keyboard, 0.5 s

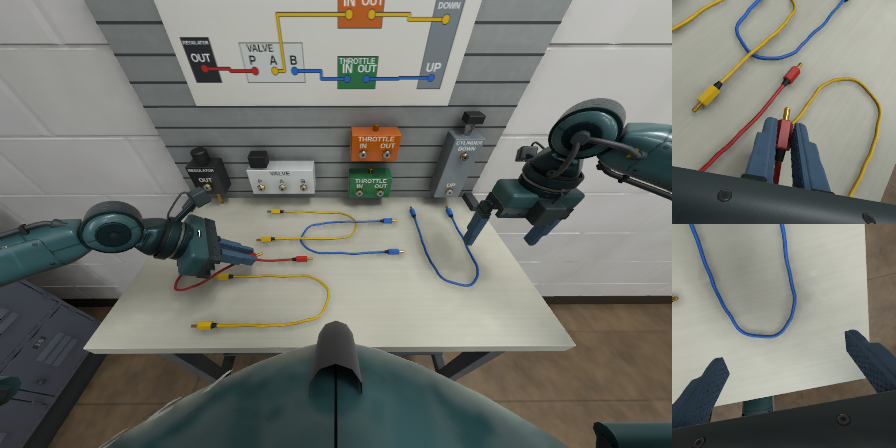R 318 323 289, 0 100 0, 100 0 0, 110. L -185 376 286, 62 73 30, 46 -1 -89, 15. Base. Head 0 45. Camera 456, 0 70 71, 100 0 0

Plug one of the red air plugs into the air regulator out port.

L> a51 r5 w35 q21 j1 x14
